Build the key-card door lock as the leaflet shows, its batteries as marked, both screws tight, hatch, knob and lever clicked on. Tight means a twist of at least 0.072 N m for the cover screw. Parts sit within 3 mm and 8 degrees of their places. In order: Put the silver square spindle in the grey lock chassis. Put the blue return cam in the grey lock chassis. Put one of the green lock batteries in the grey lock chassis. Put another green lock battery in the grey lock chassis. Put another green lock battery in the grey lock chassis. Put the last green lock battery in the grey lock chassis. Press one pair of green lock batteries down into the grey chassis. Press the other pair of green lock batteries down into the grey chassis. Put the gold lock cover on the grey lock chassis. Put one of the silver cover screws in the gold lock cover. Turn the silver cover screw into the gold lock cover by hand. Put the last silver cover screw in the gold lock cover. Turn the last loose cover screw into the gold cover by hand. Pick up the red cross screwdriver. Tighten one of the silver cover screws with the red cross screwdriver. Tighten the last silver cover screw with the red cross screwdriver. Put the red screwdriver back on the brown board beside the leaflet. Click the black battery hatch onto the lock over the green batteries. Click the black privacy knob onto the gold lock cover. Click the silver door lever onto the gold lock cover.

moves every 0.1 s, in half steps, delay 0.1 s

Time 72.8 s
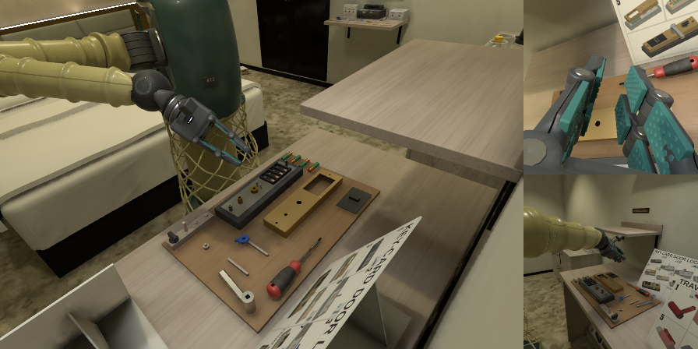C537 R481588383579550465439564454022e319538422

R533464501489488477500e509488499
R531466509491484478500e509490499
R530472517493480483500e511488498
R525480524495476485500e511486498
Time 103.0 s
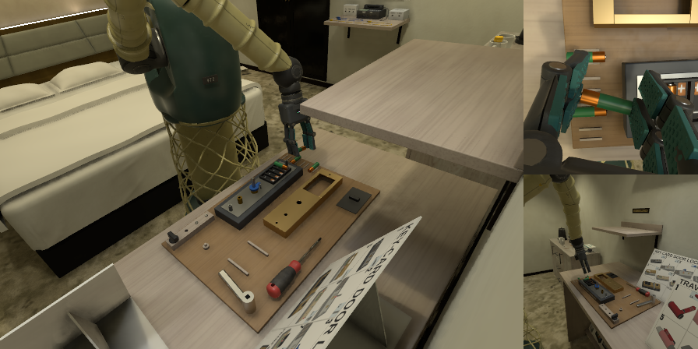C537 R517630450510597476407500463049e427490442

R447494464499584502500e500478519
R447502464500584500500e501484515
R449506465500584500500e500488511
R452510468500576500500e502496505
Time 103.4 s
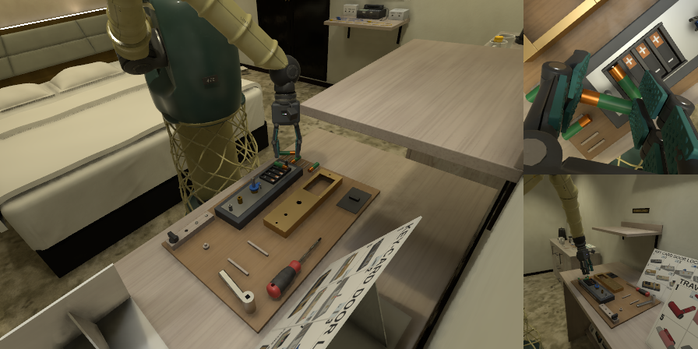C537 R505629443494597475403500526049e427486446

R457516472499566502500e503502499
R471526481499546502500
R486530491500526500500
R497520497
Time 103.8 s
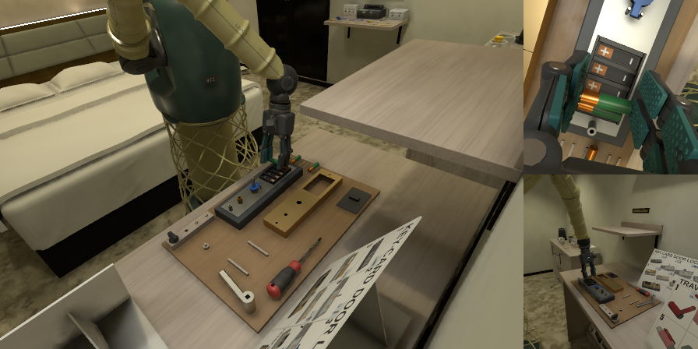C537 R497633437483597480423500564049e429488445

hold
hold
hold
hold
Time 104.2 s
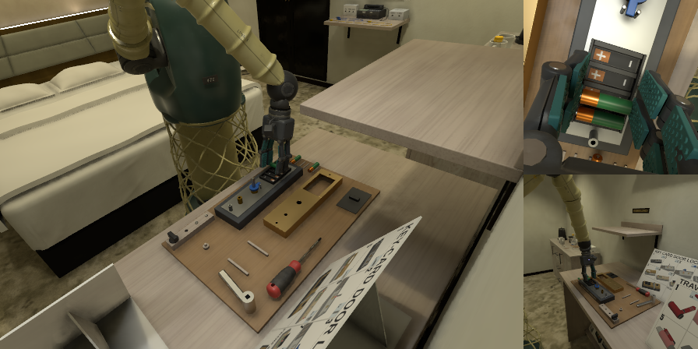C537 R497635437483597480424500565049e429488445

R499500502
R499504504500502500500
R499512502
R502518501
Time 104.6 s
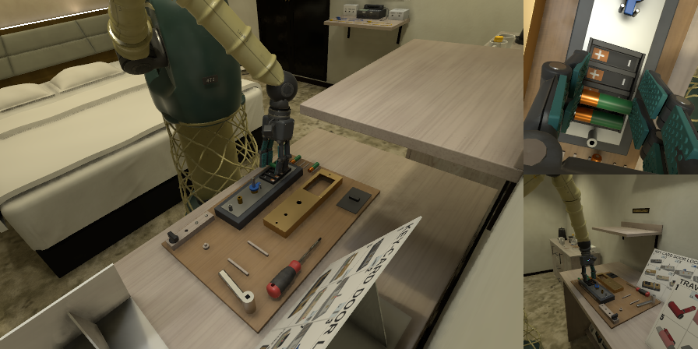C537 R497636438483597480425500566049e430488445

R502512501
hold
hold
R499504504500500500515
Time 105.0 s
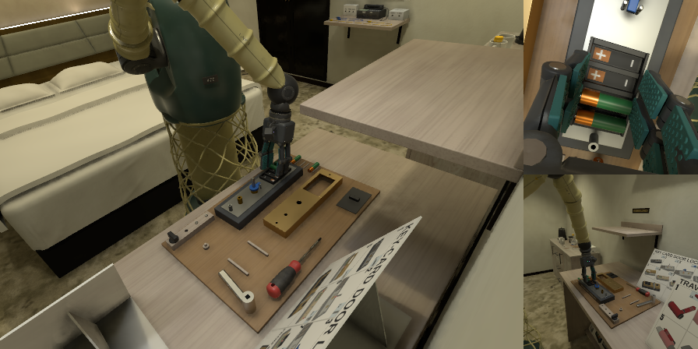C537 R497637437483597481425500566049e431489445

R499504502500500500510
hold
R500500500
hold
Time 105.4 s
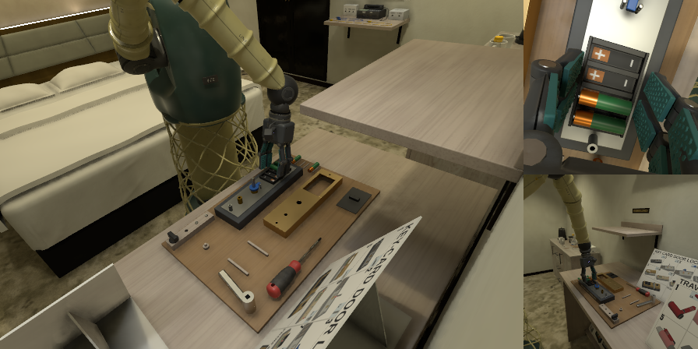C537 R497638438483597481425500566060e431489445

hold
hold
R502482505500492500500e489494500
R509466510500482500500e482486502
R520468522500460500500e487484506
